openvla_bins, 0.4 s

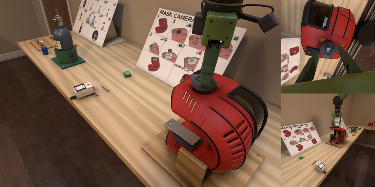R 146 -42 422, -1 80 59, -31 56 -76, 58. Camera 462, 1 -81 -59

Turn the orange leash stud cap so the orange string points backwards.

129 117 120 128 128 128 143
